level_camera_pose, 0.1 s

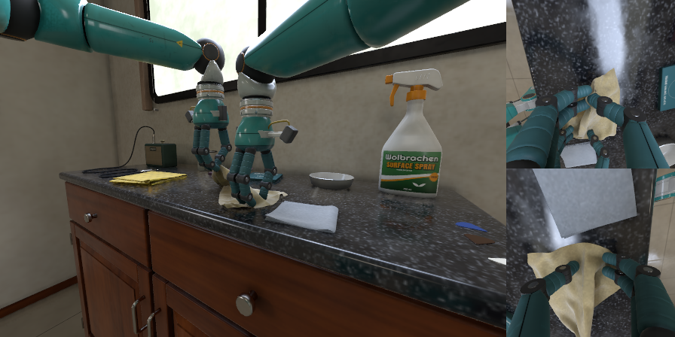R 5 104 373, -1 100 1, -63 0 -78, 33, tips 0 -25 146, 12 25 147, -12 24 147. L -90 57 462, 3 100 5, 59 -6 80, 0, tips 0 4 141, 12 -6 144, -12 -7 144. Head 33 8. Camera 941, 0 14 99, 100 0 0
R501526343499600501437500422033t500500500i500500500m500500500 L478514366503600505559494580000t500500500i500500500m500500500 E500500

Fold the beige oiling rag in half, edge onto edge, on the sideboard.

R501527343498600500438499422024t500507498i500496499m500495498 L477514366t500484490i500514493m500515492
